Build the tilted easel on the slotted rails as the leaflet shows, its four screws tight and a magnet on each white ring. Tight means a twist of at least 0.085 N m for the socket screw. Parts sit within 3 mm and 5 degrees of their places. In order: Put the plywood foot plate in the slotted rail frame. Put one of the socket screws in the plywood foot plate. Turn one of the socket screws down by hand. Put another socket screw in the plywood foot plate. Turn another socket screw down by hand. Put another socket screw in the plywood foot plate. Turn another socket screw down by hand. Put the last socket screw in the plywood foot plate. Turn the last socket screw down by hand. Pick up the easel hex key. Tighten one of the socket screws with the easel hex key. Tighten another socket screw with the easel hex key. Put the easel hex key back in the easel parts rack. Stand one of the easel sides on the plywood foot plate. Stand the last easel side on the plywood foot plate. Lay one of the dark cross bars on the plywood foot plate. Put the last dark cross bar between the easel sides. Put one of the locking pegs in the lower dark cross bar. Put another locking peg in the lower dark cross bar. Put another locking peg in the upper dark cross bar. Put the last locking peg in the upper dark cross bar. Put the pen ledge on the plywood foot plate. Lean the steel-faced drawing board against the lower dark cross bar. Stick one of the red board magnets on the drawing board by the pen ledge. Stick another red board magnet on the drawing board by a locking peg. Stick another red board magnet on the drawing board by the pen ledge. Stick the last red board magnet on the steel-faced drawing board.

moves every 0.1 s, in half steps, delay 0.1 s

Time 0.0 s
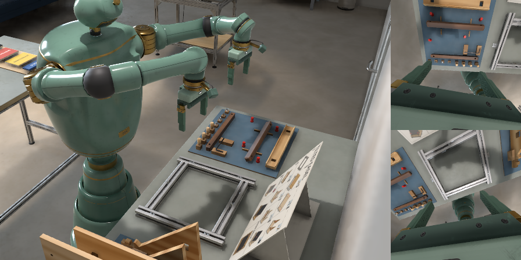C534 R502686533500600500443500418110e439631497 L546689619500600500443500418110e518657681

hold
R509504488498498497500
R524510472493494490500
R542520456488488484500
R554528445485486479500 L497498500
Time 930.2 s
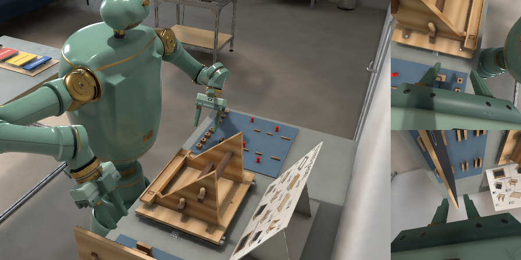C534 R460681418546586479543500591036e371647461 L514727584479586454409500542070e510712672

R500502500
R500506497
R501510494
R501510494
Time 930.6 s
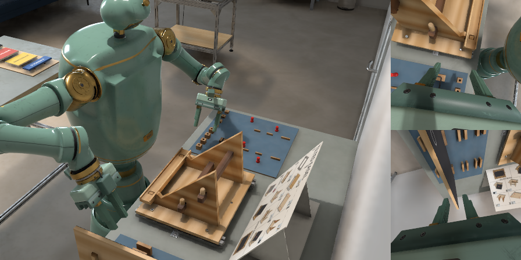C534 R460682417546586479543500591032e371648461 L514727584479586454409500542070e510712672

R501510494
R501510494
R501510494
R499510496
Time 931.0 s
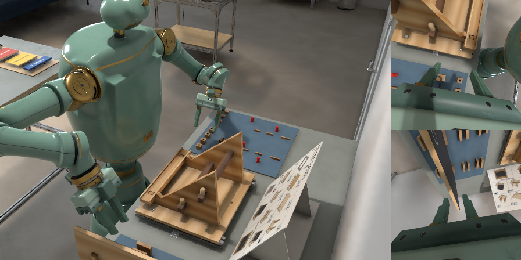C534 R460684416546586479543500591032e372648460 L514727584479586454409500542070e510712672

R499510496
R499508496
R502508496
R501510494
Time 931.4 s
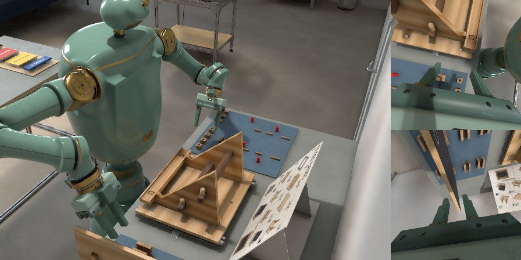C534 R460686415546586479543500590032e372649460 L514727584479586454409500542070e510712672

R501510494
R499510496
R499510496
R499508496
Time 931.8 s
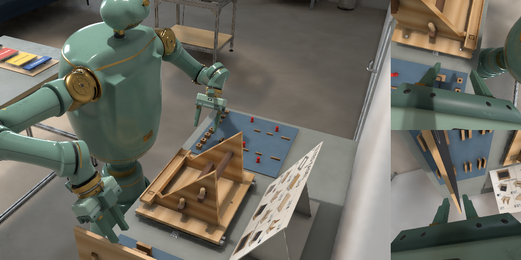C534 R461689414546586479542500591032e372649460 L514727584479586454409500542070e510712672

R501508494
R501510494501500502503
R502510496
R502508496500502500495
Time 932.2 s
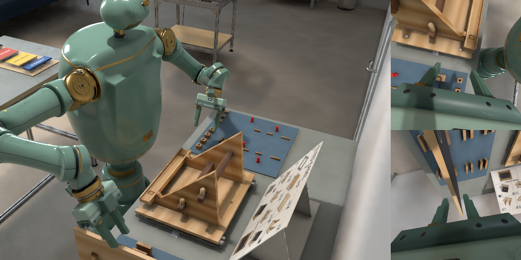C534 R461691412545587479542500591035e373650459 L514727584479586454409500542070e510712672

R502508496
R500508497
R500510497
R502510496
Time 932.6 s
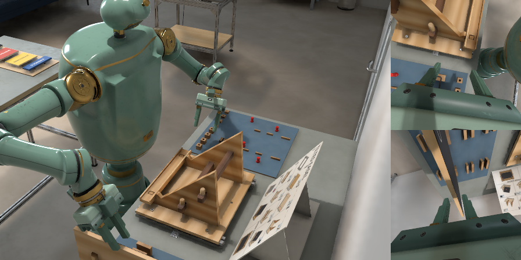C534 R461693412545587479543500590030e374651459 L514727584479586454409500542070e510712672

R502510496
R503510498
R504510499
R506510498
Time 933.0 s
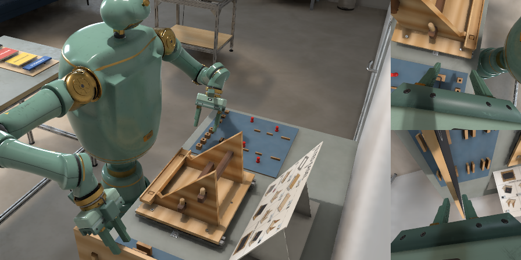C534 R462695411545587479543500590030e374652459 L514727584479586454409500542070e510712672

R506510498
R504510499500500500496
R504508499
R504508499
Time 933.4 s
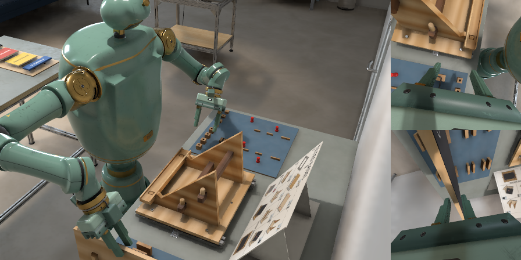C534 R463697410545587479543500590026e375654458 L514727584479586454409500542070e510712672

R506510498
R506510498
R506508498
R504508499
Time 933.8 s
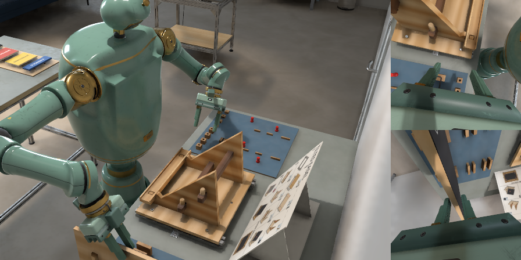C534 R464700410545587479543500590026e376656457 L514727584479586454409500542070e510712672

R504510499
R503510498
R505510496
R505508496
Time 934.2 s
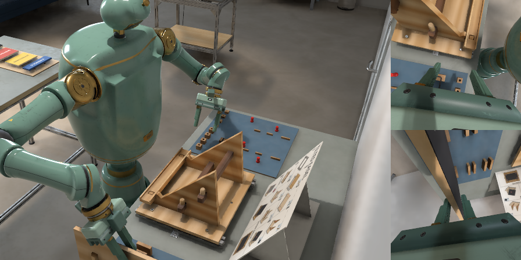C534 R465702409545587479543500590026e377658457 L514727584479586454409500542070e510712672

R504508499
R504508499
R506510498
R505510496
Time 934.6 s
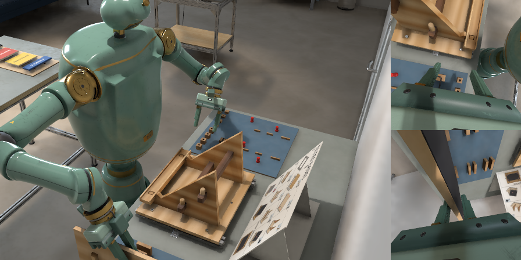C534 R467704409545587479543500590026e379659456 L514727584479586454409500542070e510712672

R503510498
R504508499
R503504500
hold
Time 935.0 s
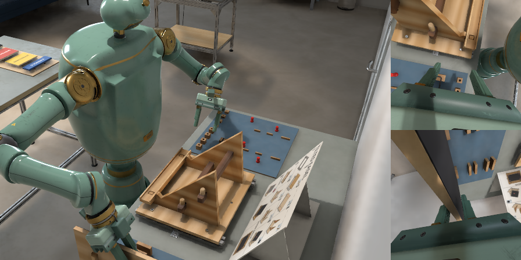C534 R468706408545587479543500590026e380661456 L514727584479586454409500542070e510712672

hold
hold
R500500500
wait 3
R498498501500500500474
hold
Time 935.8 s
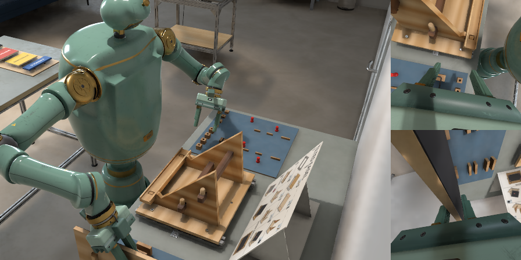C534 R468706408545587479543500590021e380661456 L514727584479586454409500542070e510712672

hold
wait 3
R500492500
R500486500
R500478500
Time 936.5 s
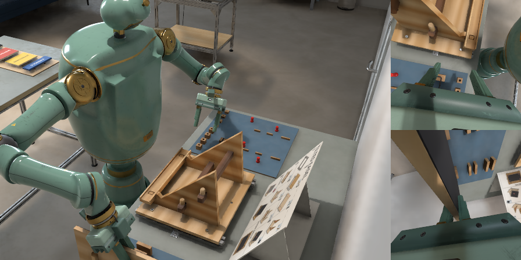C534 R468706408545587479543500590012e380661456 L514727584479586454409500542070e510712672

R500468500
R500462503
R498454504
R498454504
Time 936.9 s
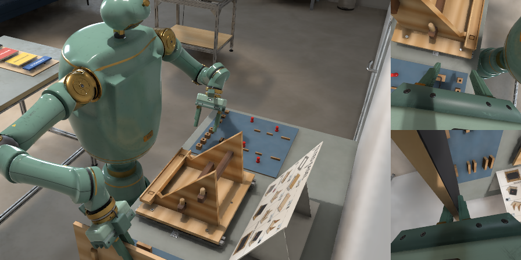C534 R468701408544587479543500590012e381661456 L514727584479586454409500542070e510712672

R498456501
R500460500
R500462500
R500474503
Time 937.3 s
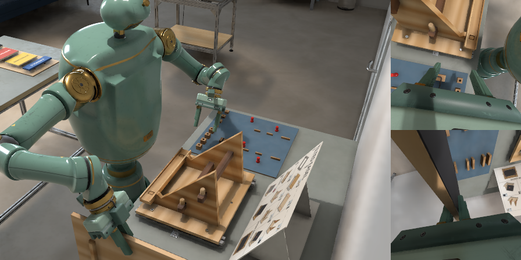C534 R467694408544587479543500590012e381661455 L514727584479586454409500542070e510712672

hold
hold
hold
hold
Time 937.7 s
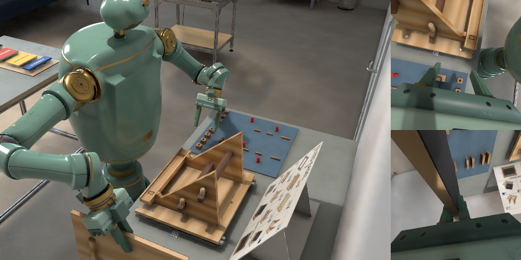C534 R468692408545587479543500590012e382661455 L514727584479586454409500542070e510712672

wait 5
R498492504
hold
hold
R498488511503496498500
R497484520508492497500
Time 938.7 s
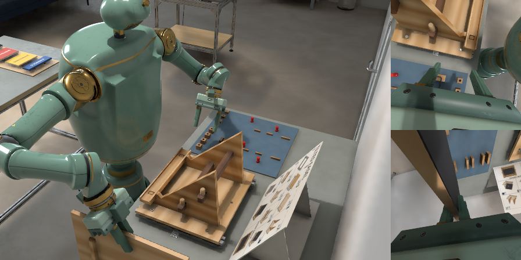C534 R468692408545587479543500590012e382661455 L514727584479586454409500542070e510712672

R496482525512488496500
R497480530514486495500
R498480531514486495500
R497482532514486495500
